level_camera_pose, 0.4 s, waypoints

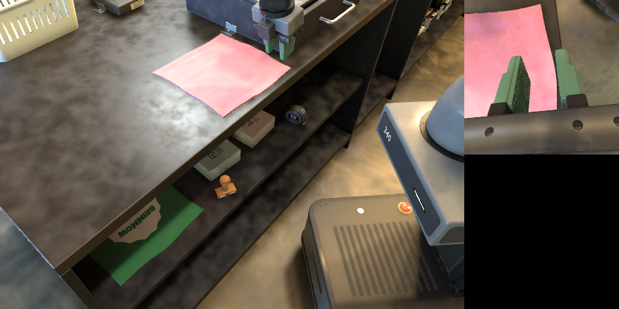R 102 466 728, 14 98 16, 74 0 -68, 30. Camera 1322, -1 75 66, 100 1 0
R526617432514598516574500432030

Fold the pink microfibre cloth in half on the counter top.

R529630437535586537573500432030
